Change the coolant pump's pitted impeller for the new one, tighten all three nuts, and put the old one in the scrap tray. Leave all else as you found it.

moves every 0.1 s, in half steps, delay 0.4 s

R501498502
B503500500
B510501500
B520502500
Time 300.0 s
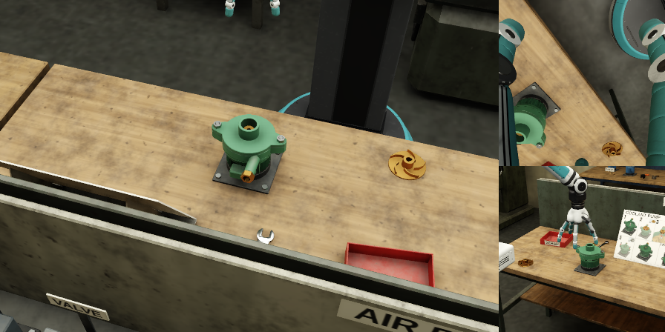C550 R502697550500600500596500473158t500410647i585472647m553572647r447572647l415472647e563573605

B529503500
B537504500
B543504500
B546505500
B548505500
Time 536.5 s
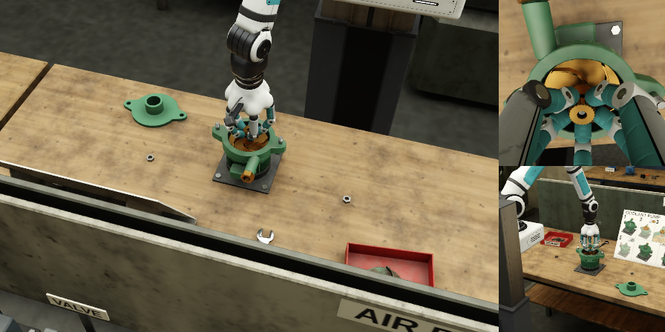C550 R502742481500600500488500599021t500482647i517495646m511515646r490516646l482496646e536592521

Rt500512493i484505491m491489493r507488493
hold
Rm492490493r507489493
R502498504500498500500t500506497i492502496m496495497r503495497l507502497
R502498504500496500500t500500501i500499500m500499500r501500500l500501500
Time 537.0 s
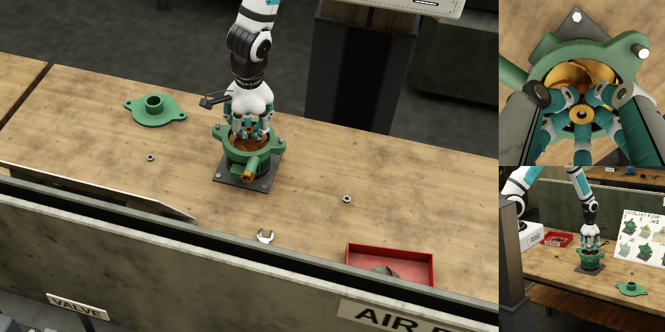C550 R502742481500600500552500586021t500482647i517495646m511515646r490516646l482496646e536592521

R501498502500492500500t500499500m501500500r500501500l499500500
R501498502500488500500i501500500m501500500
R501498502500462500500t500500499m501501499r500501499l500500499
R501498502500424500500t500499499i501500499m501501499r499501499l499500499
R501498502500400500500t500494500i505498500m503504500r497504500l495498500
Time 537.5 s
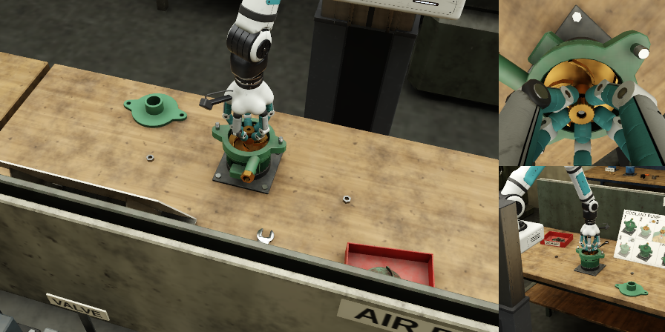C550 R502742481500600500550500586023t500480648i518495647m511516646r489517646l481496647e536592521

R500498500500394500500t500494500i506497500r496504501
R500498500500394500500t500496500i504498500l497498500
R501498502500394500500t500499500r499500501l499498500
R502498504500394500500
R501498502500394500500t500501500
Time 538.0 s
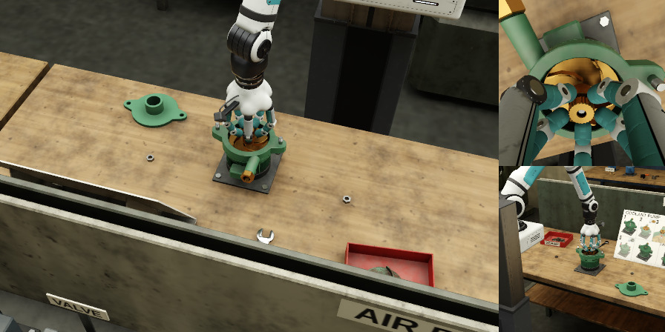C550 R502742481500600501493500600031t500476647i522494646m513519646r487519646l477494647e536592521

R501498502499394498500
R501498502499394498500r499500500
R499498503500394500500
R499498503500394500500
R501500502500394500500
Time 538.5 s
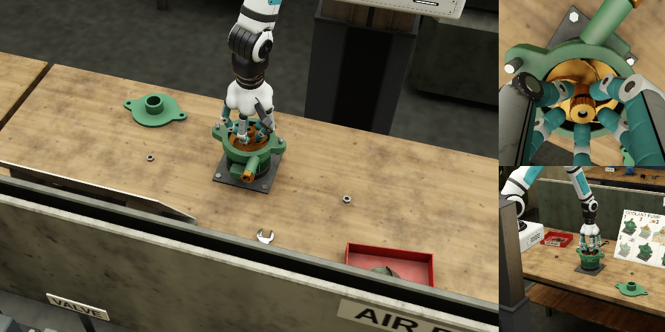C550 R502741481500600501412499548035t500474647i525493646m514520646r486520647l476492647e536592521

R501500502500394500500
R501498502500394500500
R500498500500394500500
R500498500500394500500
R501498502500394500500
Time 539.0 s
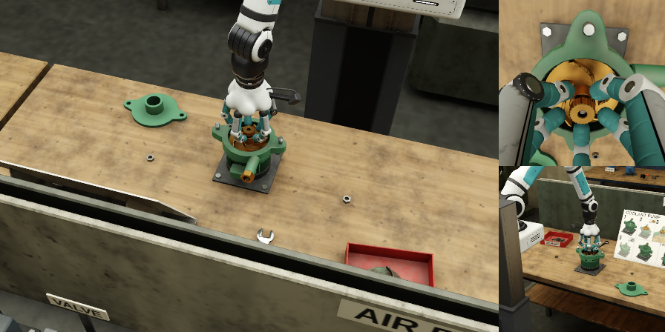C550 R502742481500600500412500452035t500475647i525492646m514520646r485520647l476492647e536592521

R499498503500394500500
R499498503500394500500
R501498502500394500500
R501500502500394500500
R501500502500394500500
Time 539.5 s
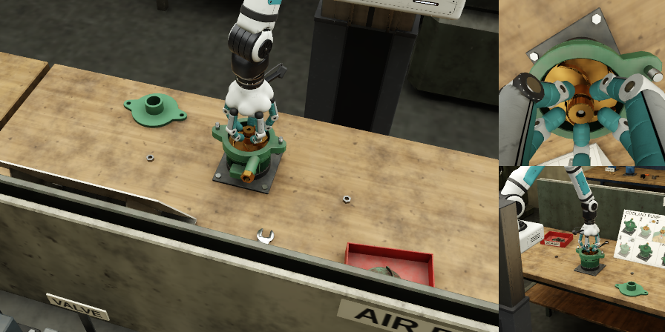C550 R502741481500600500493500400035t500475647i525492646m514520646r485520647l476492647e536592521

R501498502500394500500
R500498504500394500500
R500498504500394500500
R501498502500394500500
R503498501500394500500
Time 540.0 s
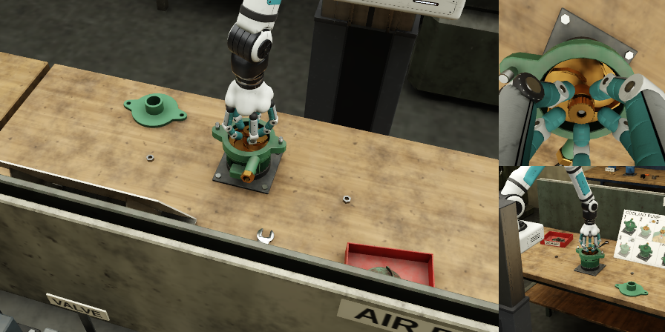C550 R502742481500600500580500440035t500475647i525492646m514520646r485520647l476492647e536592521

R501498502500394500500
R501498502500408500500
R500498500500448500500
hold
R499498503500498500500
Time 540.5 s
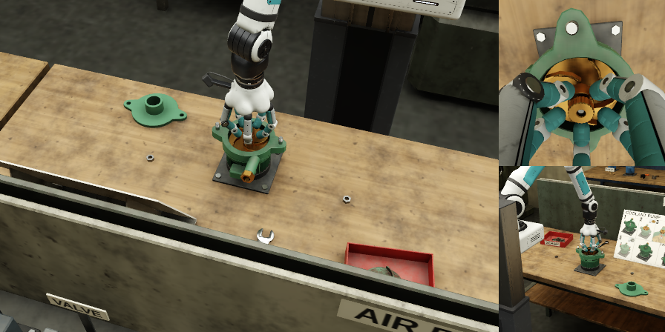C550 R502742481500600500594500534035t500475647i525493646m514520646r485520647l476492647e536592521

hold
hold
R501498502498502501500t500503500i498500500m499498500r502498500l502501500
R501498502498504501500t500505500i496501500m498496500r504496500l505501500
R501498502500506500500t500505500r504496500
Rt500505500i496501500m497496500r504495500l505502500
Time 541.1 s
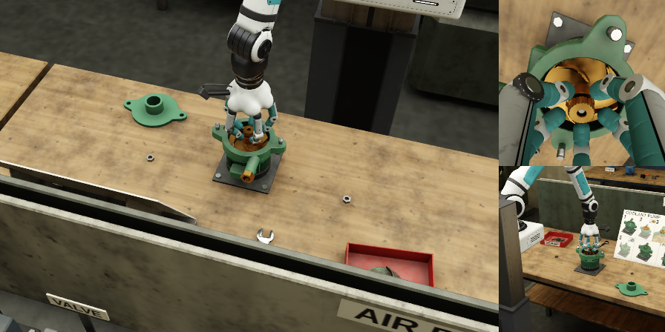C550 R502741481500600501577500563035t500475647i525493646m514520646r485520647l476492647e536592521

R500500500500506500500t500501500i496501500m497496500r503495500l505502500
R501500502500516500500i496501500m497496500r503495499l505502500
R501500502500550500500i498501500m500500499r500499499l501500499
R499500503500586500500t500510495i490504494m493491494r507489493l511503493
R499500503500602500500t500518491i480507487m486483487r513481486l522507486
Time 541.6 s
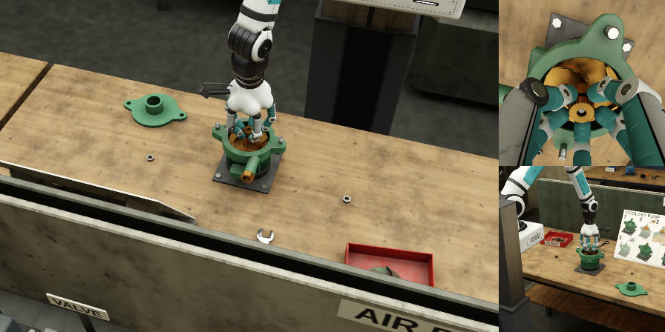C550 R502741481500600500579500561025t500480647i521493646m512517646r489516647l480493647e536591521

R499498503500606500500t500523487i473509481m482477481r518474479l529509480
R501498502500606500500t500521487m483477481
R501498502500606500500l528507481
R502496504500606500500r516474479
R502496504500606500500
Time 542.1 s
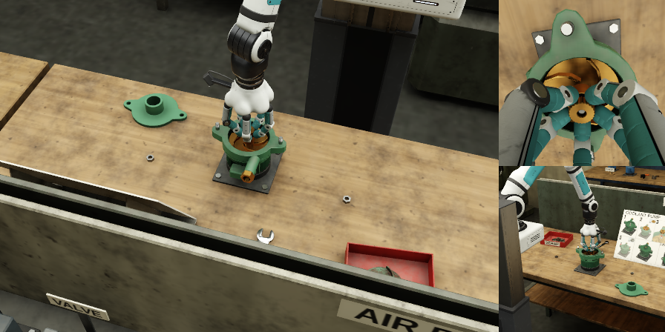C550 R502742481500600500600500509020t500481646i518494646m511515646r490515647l483495646e536592521

R502496504500606500500
R502496504500606500500
R502496504500606500500
R502496504500606500500
R504496503500602500500
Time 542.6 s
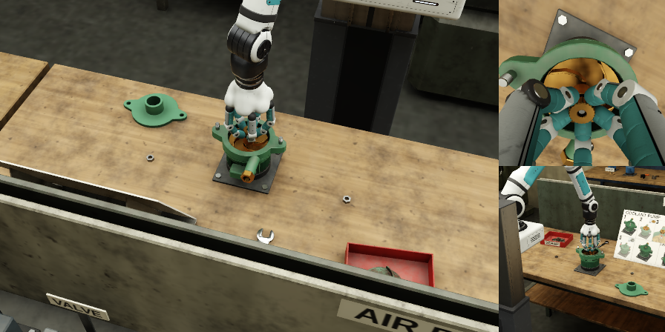C550 R502742480500600500562500422019t500482646i517494646m510514646r491514647l483495646e536592521

R504496503500594500500
R504496503500584500500
R504496503500574500500
R504496503500564500500i475509482r515474479l528506481
R503496501499558498500
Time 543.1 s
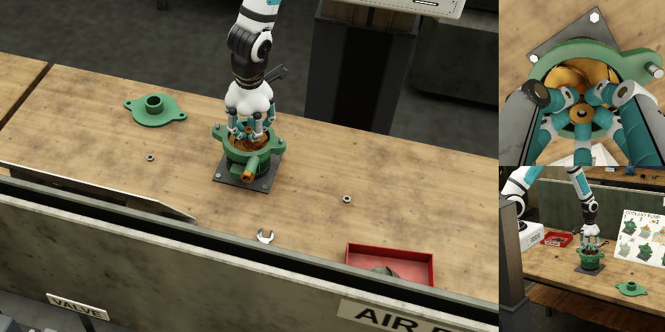C550 R502742481500600500469500405019t500482646i517494645m510514646r491515647l483495646e536592521

R503496501499556498500
R504496503500552500500
R504496503500546500500i475511482r514473479l528505481
R503496501500544500500m481479481l528503482
R503496501500542500500i476513482m480480481r512472479l529500481
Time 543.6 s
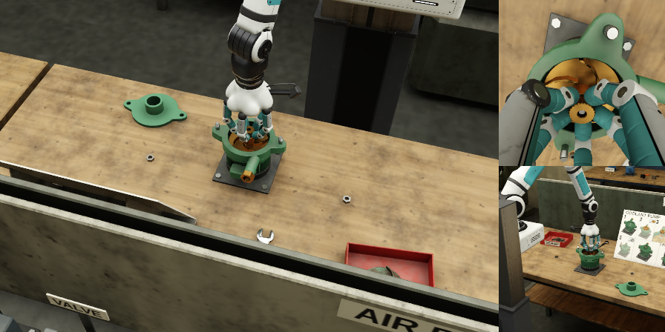C550 R501742481500600500416500445020t500482646i517494645m511514646r491515647l483496646e536592521

R503496501500540500500
R503496501500538500500i477516482m478481481r510470479l529498481
R503496501500538500500
R503496501500538500500i477517482m476482481r509469480
R503496501500538500500
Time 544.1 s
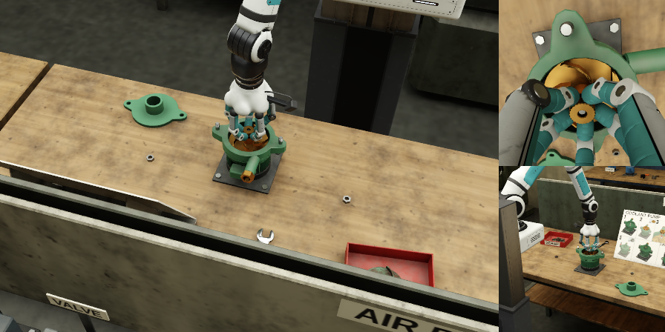C550 R502742481500600500401500486020t500482646i516491645m514512646r493516646l483498646e536592521

R503494501500532500500i477518482m475483481r508469480l529498482
Ri478518482r507468479l530497481
hold
Ri479518483m474485481r506467478l530501480
Rt501519488i480516484r506466478l524514482
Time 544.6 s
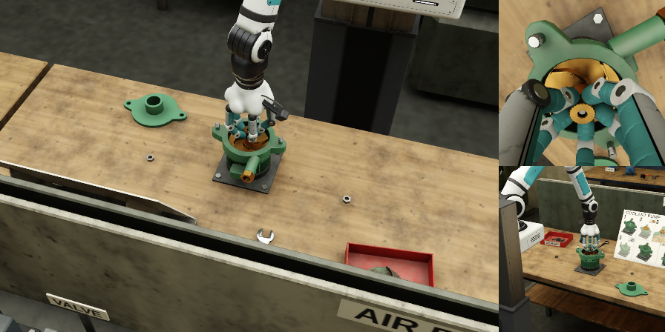C550 R502742481500600501402500520020t500482646i516492645m514511646r494516647l483497646e536592521

Rt500511494i490505493m489490491r509482489l511509492
Rt500501500i502495502m503498500r503498499l498503501
R505494511t500499500i504495503m504500501r502501500l497502502
R505490509m504499500l497502501
R503488505t500500499i501496500m502499499r500500499l497502500
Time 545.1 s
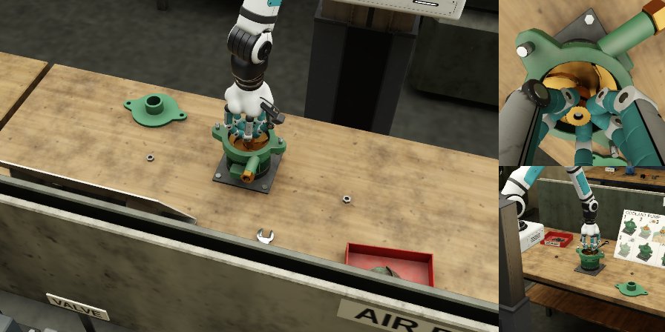C550 R501742480499600500404499527019t500483646i513504642m508513645r490517647l492483643e536592520

R502486504t500500499r499500499l498501500
R498480505500496500500t500496499i502495499m502502499r497503499l495500500
R489470510500490500500t500492500i507493500m503508500r492506499l490500501
R471470522500480500500t500489501i511492501m505511501r491507500l486503502
R443484542500472500500t500488501i513494502m505512501r491508500l485503502
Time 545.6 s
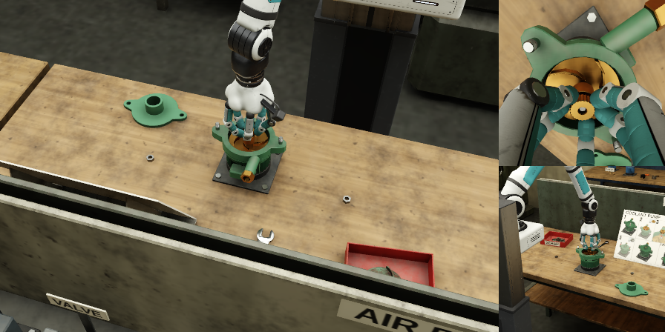C550 R502740481500600500404500527025t500481646i520499646m515514646r492519648l488484645e537591521

R421496560500468500500t500488501i512496501m505511501r492508500l486502501
R411500567500466500500i509497501m504508500r494506500l489501500
R409498568500464500500i504499500
R408496571500464500500
R408496571500464500500r499501500
